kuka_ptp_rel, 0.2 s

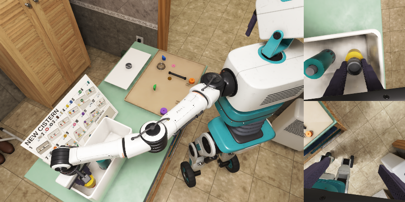R joints 123 48 -86 115 124 -106 73, 335 -191 1179, 0 0 -100, 0 -100 0, 128. L joints 84 120 -95 39 -80 86 145, -65 819 957, 0 0 -100, -73 68 0, 37. Torso joints 398. Base. Camera -344 604 1849, 53 -16 -83, -30 -96 0

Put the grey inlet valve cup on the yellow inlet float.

R: PTP_REL {A1 0.04, A2 -0.11, A3 0.03, A4 -0.07, A5 0.05, A6 -0.04, A7 0.06}
L: PTP_REL {A1 2.19, A2 -0.28, A3 -1.32, A4 -0.58, A5 -1.08, A6 -0.41, A7 -0.27}
L: GRIP(27.1)
